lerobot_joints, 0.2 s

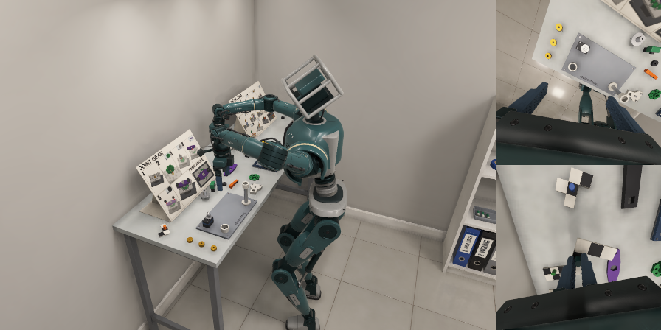R joints 87 45 -88 73 -92 89 123, 560 -309 109, 0 0 -100, -100 8 0, 12. L joints -25 127 37 116 123 -81 43, 376 277 265, 0 0 -100, 0 -100 0, 110. Torso joints 411. Base. Camera 11 1468 1096, 18 -83 -52, -98 -20 -3
{"right_j1.pos": 86.9, "right_j2.pos": 44.5, "right_j3.pos": -88.5, "right_j4.pos": 72.6, "right_j5.pos": -92.0, "right_j6.pos": 88.6, "right_j7.pos": 122.8, "right_grip.pos": 11, "left_j1.pos": -24.7, "left_j2.pos": 127.4, "left_j3.pos": 36.7, "left_j4.pos": 116.0, "left_j5.pos": 123.0, "left_j6.pos": -81.1, "left_j7.pos": 43.1, "left_grip.pos": 100, "t1.pos": 410.7, "forward.pos": 0.0, "left.pos": 0.0, "turn_left.pos": 0.0}

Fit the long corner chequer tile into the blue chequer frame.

{"right_j1.pos": 86.9, "right_j2.pos": 45.7, "right_j3.pos": -88.5, "right_j4.pos": 75.2, "right_j5.pos": -92.1, "right_j6.pos": 88.8, "right_j7.pos": 120.7, "right_grip.pos": 0, "left_j1.pos": -24.6, "left_j2.pos": 127.4, "left_j3.pos": 36.7, "left_j4.pos": 116.1, "left_j5.pos": 123.0, "left_j6.pos": -81.1, "left_j7.pos": 43.2, "left_grip.pos": 100, "t1.pos": 410.7, "forward.pos": -0.1, "left.pos": -0.2, "turn_left.pos": 0.0}
